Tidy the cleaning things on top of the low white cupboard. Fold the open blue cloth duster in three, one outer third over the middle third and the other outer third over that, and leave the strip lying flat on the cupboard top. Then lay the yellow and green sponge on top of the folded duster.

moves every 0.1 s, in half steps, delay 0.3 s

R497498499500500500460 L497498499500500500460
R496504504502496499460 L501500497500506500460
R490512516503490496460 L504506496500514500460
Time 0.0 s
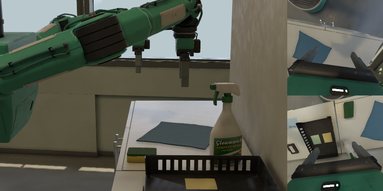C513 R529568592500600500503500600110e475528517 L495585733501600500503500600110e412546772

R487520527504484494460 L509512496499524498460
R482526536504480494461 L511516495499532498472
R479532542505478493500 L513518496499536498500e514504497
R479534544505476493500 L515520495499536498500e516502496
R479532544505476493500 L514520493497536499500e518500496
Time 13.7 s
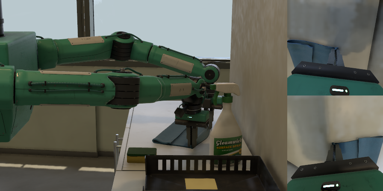C513 R543639653503600507408500540005e483571577 L565639707498600494592499461004e477559727

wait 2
R487476502496500493500 L487476504496500493500
R475450508493500486500 L476452510494500487500
R458440514491500482500e507448487 L459440516494500483500
R446448518492500484500e501450493 L447444520493500481500e436468577
R441464521494500483500e500460500 L440460523491500482500e429476576
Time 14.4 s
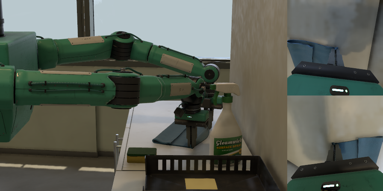C513 R542638653504600506408502539004e484569576 L564637707499600493592498461004e476558729

R439478522494500483500 L438478524492500484500e426490571
R439498522492500484500 L439498522492500484500e427504564
R445510521492500484500 L445510521492500484500
R457522517492500484500 L457522517492500484500
R469528509492500484500 L470526511492500484500
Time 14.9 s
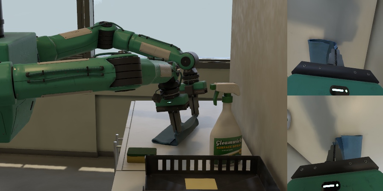C513 R529627659521598499410520538004e485557573 L550626713515598486590481461004e457551750

R484520504 L484518504
R493506499498500496500 L493506499500500496500
hold
R499498498
hold
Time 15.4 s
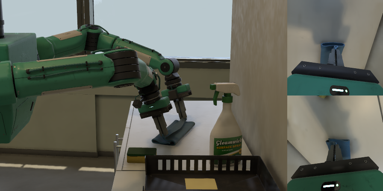C513 R519632663534594493413534537004e483555578 L541632717528594480587466463004e442555761

hold
R496498497
R493498499 L496498500
R489498501 L494498501
L494498501
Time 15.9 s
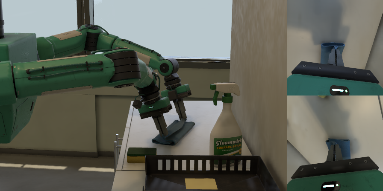C513 R519632663534594493413534537004e483555578 L541632717529594481586466463004e442555761

R496498500502500499536 L497496499500500500536
hold
hold
hold
hold
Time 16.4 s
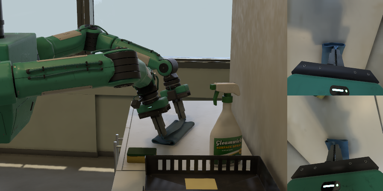C513 R518632663534594493413534537012e483555578 L540632717528594481587466463006e442555761

hold
hold
hold
R489472501 L489472501
R480448501500502500500e497470504 L480450505
R478440482504510498500e502462481 L477446512
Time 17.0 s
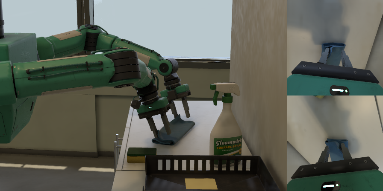C513 R518633663534594494413534537040e483555578 L540632717528594481587466463040e442555761

R480450461509520496540e506464454 L479460515
R484464450513528496540e509476446 L478470518
R483476453515532495538e507482447 L476470519
R483482457515532495500e505486453 L473472522
R483486457515532495500e504490455 L471472526
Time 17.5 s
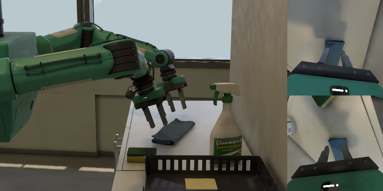C513 R514622660535593494417534544052e484548573 L536623719529594481586466463040e436552764

R486488458513532496500e504494462 L471476526
R487490460513532496500e503496465 L470478524
R485492461515532495500e502496463 L468480525
R485494461515532495500 L469480527
R487494460515532495500 L469480527
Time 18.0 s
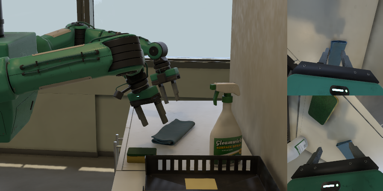C513 R510617648538592496436529571090e485543560 L529616726529594481587466463040e427553768

R487496462515532495500 L469482527
R486496462515532495500 L467484528
R486496462515532495500 L467486528
R486498462515532495500 L467486528
R488500463515532495500e498502474 L467488528500500500500
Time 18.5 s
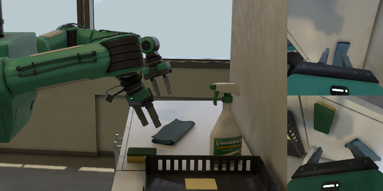C513 R507616638542591498461520590090e486542549 L521611733529594481586466463040e417555772

R488502463515534495500 L467490528
R487504464513532496500 L467492528
R488508468512526496500 L473496522
R490508476510520497500 L480502514
R496506487505512497500 L488504508
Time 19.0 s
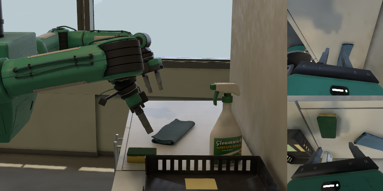C513 R504616629546589497491507599090e485543540 L512609741529594480586466463040e406559774

R497502495
hold
R497498499
R497500499 L498496496
R491512496
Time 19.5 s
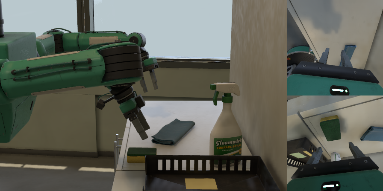C513 R502618623548588496507500600090e485546536 L508609745529594480586466463040e402561775

R486528494501498502500
R486544494e504524503
R488552495e504528509
R489556496e505536511
R494554496e504534509
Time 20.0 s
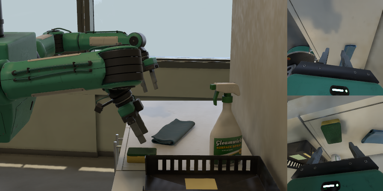C513 R500622623547588497506500600090e485547536 L508609745529594480587466463040e402561775

R496542497
R496526497
R497512499
hold
R499498498
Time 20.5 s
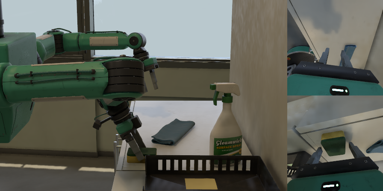C513 R499636623547588497506500600090e487555538 L508609745529594480587466463040e402561775

R498498496500500500461
hold
hold
hold
hold
